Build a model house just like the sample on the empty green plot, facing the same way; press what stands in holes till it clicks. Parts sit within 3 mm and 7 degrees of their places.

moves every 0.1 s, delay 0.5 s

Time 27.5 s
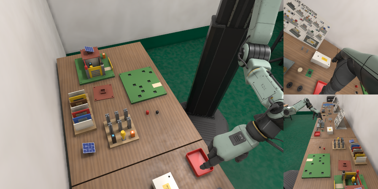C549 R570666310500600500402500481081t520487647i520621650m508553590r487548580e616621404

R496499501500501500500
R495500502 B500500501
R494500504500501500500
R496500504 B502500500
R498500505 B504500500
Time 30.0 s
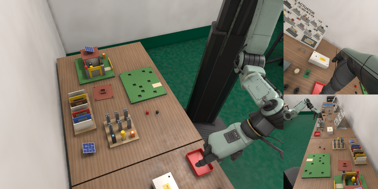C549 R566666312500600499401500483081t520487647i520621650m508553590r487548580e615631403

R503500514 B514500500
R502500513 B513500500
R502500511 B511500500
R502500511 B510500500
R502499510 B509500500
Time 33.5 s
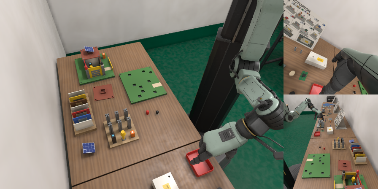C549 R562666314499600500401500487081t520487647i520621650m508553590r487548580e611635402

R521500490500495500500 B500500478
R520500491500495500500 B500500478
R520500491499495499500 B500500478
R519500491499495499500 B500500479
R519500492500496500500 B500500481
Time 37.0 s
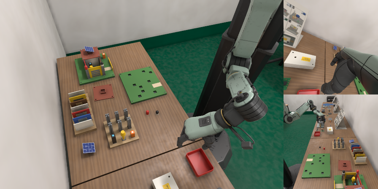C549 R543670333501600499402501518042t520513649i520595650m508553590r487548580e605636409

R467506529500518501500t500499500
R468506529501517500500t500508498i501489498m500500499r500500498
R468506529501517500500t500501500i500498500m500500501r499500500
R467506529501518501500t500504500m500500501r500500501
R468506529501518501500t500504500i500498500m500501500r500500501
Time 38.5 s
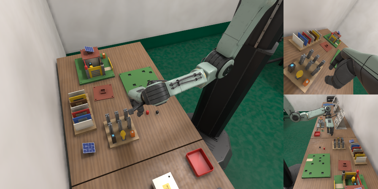C549 R492680381501600499461501592014t520533648i521579650m508552590r487549580e579630403

R498508501
hold
hold
hold
hold
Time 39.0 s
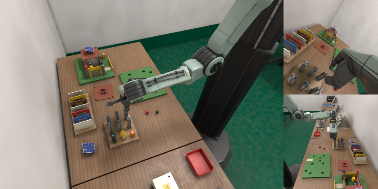C549 R480689392500600500473500596014t520533648i520580650m508552590r487549580e569626403

R500503500
R501507499501499499500
R501512499
R500515499500500500500
R499515500
R500514500
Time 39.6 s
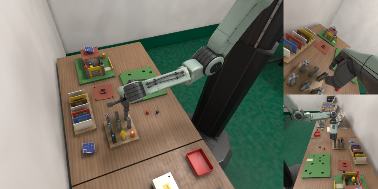C549 R480689391500600500473500596014t520533648i520580650m508552590r487549580e569626403

R500509500
hold
hold
hold
Rt500502500i500497500
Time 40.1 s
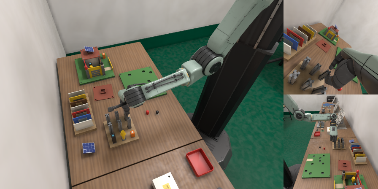C549 R480696391500600500472500596014t520533648i520580650m508552590r487549580e568625402

Rt500505500i501494500
Ri501494500
Rt500504500i501494500
Rt500503500i501494500
Rt500503500i501494500
Rt500504499i500495498m500500499r500500499
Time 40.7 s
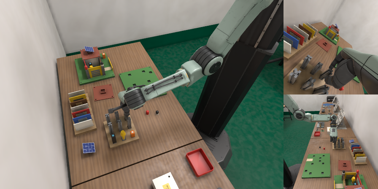C549 R480698391500600500472500596009t520536648i521576650m508552590r487549580e568625402

Rt501510497i501490496m500500496r500500496
R500499500t501515495i502486494
R500491500m500500496r500500496
R501483504t501515496i502485495m500500496r500500497
R505480517m500500496r500500497
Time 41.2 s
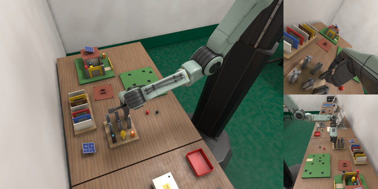C549 R480698391500600500472500596005t520538649i521571651m508552589r487549580e568625402

R508480532m500500496r500501497
R511486544
R513493550501500500500m500500496r500501497
R513499551
R512501550m500500497r500501497
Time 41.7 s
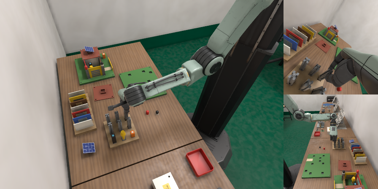C549 R482691396500600500472500596003t520539648i521570650m508553582r487549573e571627404

R512501550m500501498
R513501551502500500500
R513501551m500501499r500501499
R513501550
R513501550502500501500
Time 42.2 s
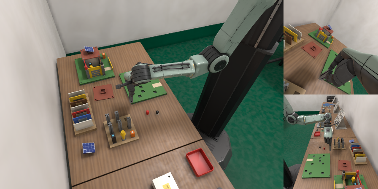C549 R488688423500600500472500596003t520539648i521570650m508553577r486550569e583633416

R512502550
R513502550
R513501550
R512502549
R511502546502501501500
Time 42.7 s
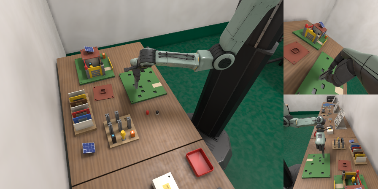C549 R495688448500600501471499596004t520539648i521570650m508554576r486552567e594636423

R510503542
R509505537502500500500
R506507526
R503509514
R501506505
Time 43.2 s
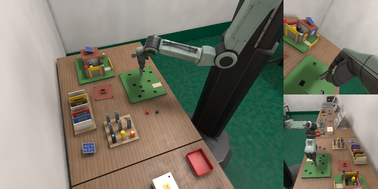C549 R502689475499600502472498596004t519540648i521570650m508554576r486552567e599636427

R500502501
hold
hold
hold
R500502501497500499500
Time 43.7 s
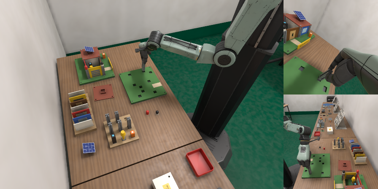C549 R505693488499600503472497596004t519540648i521570650m508554576r486552567e599636429

R500504502495500499500
R500504502
R500502501499500500500
R500501500
R500501500
R500503500
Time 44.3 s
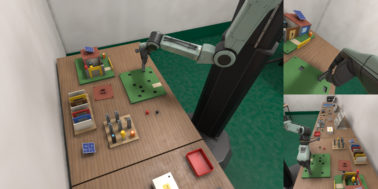C549 R505694488500600500472500596004t519540648i521570650m508554576r486552567e598636429

R500505500
hold
hold
hold
R500503500
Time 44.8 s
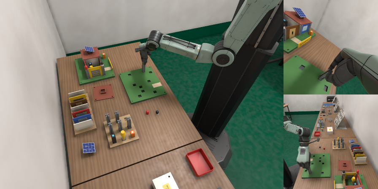C549 R505695488500600499472501596004t519540648i521570650m508554576r486552567e598636429

R500506500
R500507500t503515495
R500506500
R501505500
R501505500
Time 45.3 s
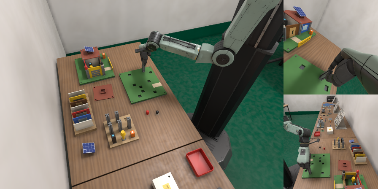C549 R505696488500600499472501596004t519540648i521570650m508554576r486552567e598636429

hold
hold
R501501500
R501497500
hold
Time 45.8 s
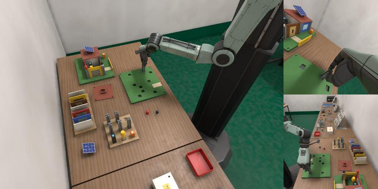C549 R505698488500600499472501596004t520539648i521570650m508554576r486552567e598636429

R500498500
hold
hold
Rt502511497i502489497
Rt501504499i501496499
Rt500499500i500501500
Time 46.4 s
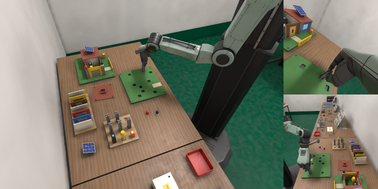C549 R505698488500600499471501596004t520539648i521570650m508554576r486552567e598636429

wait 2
Rt500499500i500501500
Rt500497500i499503500
Rt500494500i499508499m500499503r500499503
Rm500498505r500499506
Rt500498500m500499509r500499506
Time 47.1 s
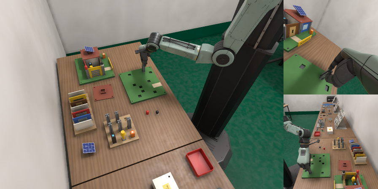C549 R505697488500600499472501596007t520537648i521572650m508554576r486552567e598636429

R500498500m500501506r500499507
R500491500t500501500m500500503r500499506
R500483498m500500503r500499505
R497475490r500499502
R493470480m499500503r500499501
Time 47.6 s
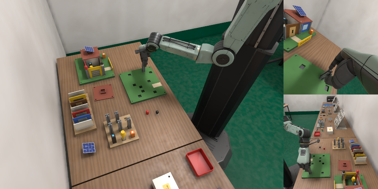C549 R505697488500600499472501596015t520532648i520580650m508552582r487550573e598636429

R489477467m499500503
R485488456
R483496452
R482499451
R483501450
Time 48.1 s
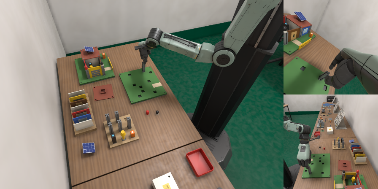C549 R504687484500600499472501596015t520532648i520581650m508552587r487549579e598636429

R483501450
R483502450
R483502451
R483501451
R483501451500500500500
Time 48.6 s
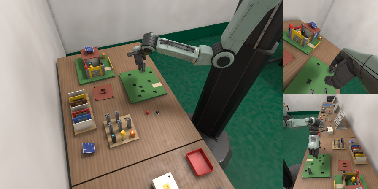C549 R495684458500600500472500596015t520533648i521581650m508552589r487548580e593636425

R483501451
R483501451
R483501451
R483501452
R484501453
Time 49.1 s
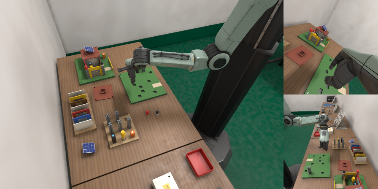C549 R484684429500600501472499596015t520533648i521581650m508552589r487548580e582633419

R484502455499500500500
R485503458
R487504463
R491506474
R496507485
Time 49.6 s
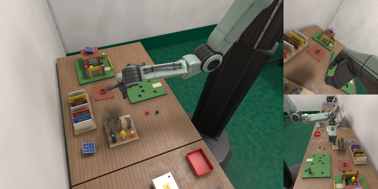C549 R476685405500600501472499596015t520533648i521581650m508552589r487548580e568626407

R499505494
hold
hold
hold
hold
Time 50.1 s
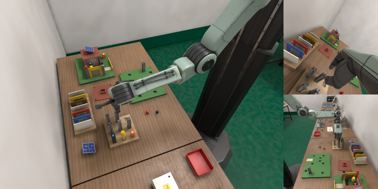C549 R470689387500600501472500596015t520532648i521581650m508552589r487548580e558618397

R499503500500501500500
R499507501500502500500
R500512501
R500515500
R500516500
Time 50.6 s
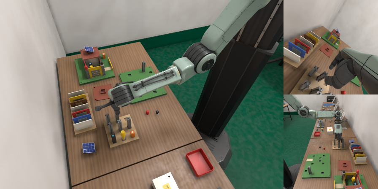C549 R469689387500600500472500596015t520533648i521581650m508552589r487548580e558618397

R500515500
R501509500
R501503500
hold
R500500500
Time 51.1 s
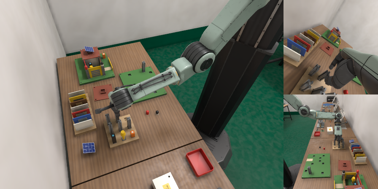C549 R469696387500600500474500596015t520533648i521581650m508552589r487548580e556616396

Rt500501500
Rt500504500i500497500
hold
Rt500504500
Rt500503500i500497500
Rt500503500
Rt500503500i500497500
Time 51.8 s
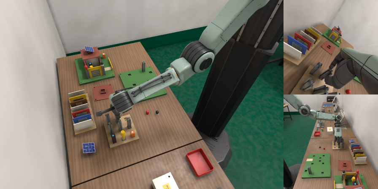C549 R469698387500600500474500596014t520533648i521581650m508552589r487548580e555616396

Rt499503500i500497500
Rt499503500i500497500
Rt500499500i500501500
Rt501504499i501496499m500500499r500500499
Rt502510497i502490497m500500496r500500496
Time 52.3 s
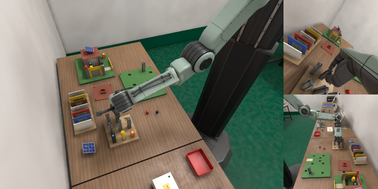C549 R469698387500600500474500596006t520539648i521576650m508552589r487548580e555616396

R500498500t501514496i502486496
R500490501t501513496m500500496r500500496
R501482504t501513496m500500496r500500497
R503479519t501509498i501492498r500500497
R505480536t501510497i501490497m500500496r500501497
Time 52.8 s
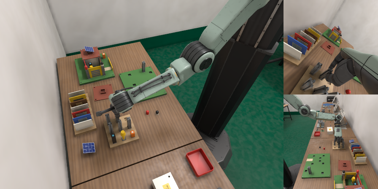C549 R469698387500600500474500596004t520541648i521574650m508553589r487548579e555616396

R506487548t501512496i501488496m500500496r500501497
R506494553t501513496i502487496r500501497
R507499555m500500497r500501497
R507501554m500501497
R507502553501499500500r500501498
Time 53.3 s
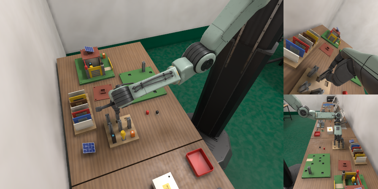C549 R470690393500600500474500596002t520542648i521574650m508553582r487548573e561621402

R507501554
R507501554
R507502553501500501500
R507502553
R507501553
